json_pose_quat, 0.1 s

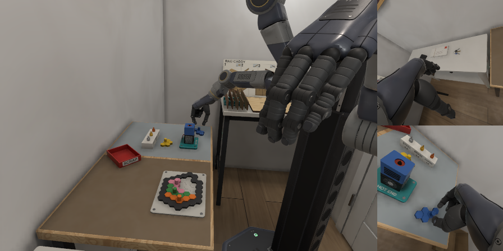R 157 -436 51, 0 0 -100, 74 -67 0, 12, tips 15 28 125, 15 66 125, 7 44 74, -10 41 66, -21 39 60. L 462 202 348, 0 0 -100, -100 0 0, 96, tips 15 12 123, 21 -106 124, 4 -106 125, -13 -107 122, -28 -104 102. Base. Camera 718 345 443, -50 -77 -39, -85 53 3
{"right": {"position": [0.157, -0.436, 0.051], "rotation": [0.001, 0.914, 0.406, 0.002], "gripper": 0.012, "thumb": [0.015, 0.028, 0.125], "index": [0.015, 0.066, 0.125], "middle": [0.007, 0.044, 0.074], "ring": [-0.010, 0.041, 0.066], "little": [-0.021, 0.039, 0.060]}, "left": {"position": [0.462, 0.202, 0.348], "rotation": [0.001, 0.707, -0.707, -0.001], "gripper": 0.096, "thumb": [0.015, 0.012, 0.123], "index": [0.021, -0.106, 0.124], "middle": [0.004, -0.106, 0.125], "ring": [-0.013, -0.107, 0.122], "little": [-0.028, -0.104, 0.102]}, "base": [0.000, 0.000, 0.000]}

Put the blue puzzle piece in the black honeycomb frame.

{"right": {"position": [0.157, -0.435, 0.049], "rotation": [0.002, 0.914, 0.407, 0.001], "little": [-0.022, 0.039, 0.059]}}
